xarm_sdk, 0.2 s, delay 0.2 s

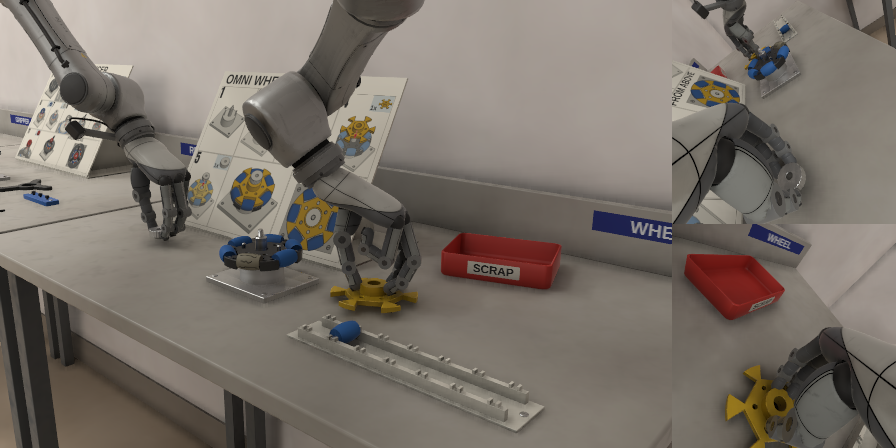R 597 25 829, 0 0 -100, 83 -56 0, 27, tips 15 29 134, 27 71 135, 6 71 135, -11 47 60. L 397 400 824, 0 0 -100, -54 84 0, 21, tips 15 -32 134, 27 -71 135, 7 -67 134, -11 -46 60. Camera 243 -661 1114, 39 88 -26, 91 -40 0
right.set_servo_cartesian([597.4, 25.4, 829.2, 179.9, 0.1, 55.8])
right.set_gripper_position(217)
right.move_thumb(14.9, 28.5, 134.1)
right.move_index(26.7, 71.0, 135.4)
right.move_middle(6.2, 71.5, 134.5)
right.move_ring(-10.6, 46.7, 60.2)
left.set_servo_cartesian([397.4, 400.4, 824.2, -179.9, -0.2, -147.5])
left.set_gripper_position(173)
left.move_thumb(15.5, -31.5, 133.8)
left.move_index(26.7, -70.9, 135.0)
left.move_middle(6.7, -66.7, 134.4)
left.move_ring(-10.8, -46.3, 59.8)

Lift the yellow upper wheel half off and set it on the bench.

right.set_servo_cartesian([597.5, 25.1, 822.9, 179.9, 0.0, 55.8])
right.set_gripper_position(231)
right.move_thumb(14.9, 27.5, 134.1)
right.move_index(26.5, 72.1, 135.4)
right.move_middle(6.2, 72.6, 134.6)
left.set_servo_cartesian([397.4, 400.1, 824.4, -179.9, -0.2, -147.5])
left.set_gripper_position(47)
left.move_thumb(13.5, -61.6, 121.7)
left.move_index(22.6, -48.9, 126.0)
left.move_middle(6.7, -58.6, 131.2)
